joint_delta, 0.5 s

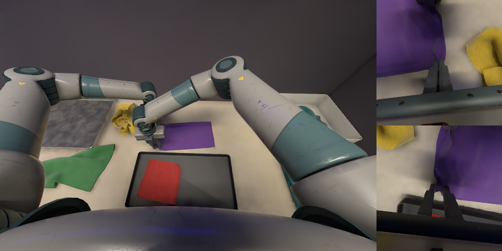R joints 84 -13 -117 88 -96 66 -81, 441 182 13, 1 -3 -100, 10 -100 3, 21. L joints 81 36 -110 100 77 -66 -107, 580 194 14, 1 -1 -100, -10 100 -1, 2. Torso joints 765. Base. Camera 126 4 678, 57 2 -82, 3 -100 0

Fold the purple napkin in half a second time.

R495488500482504503493514 L497499499497499503499501 B500500500
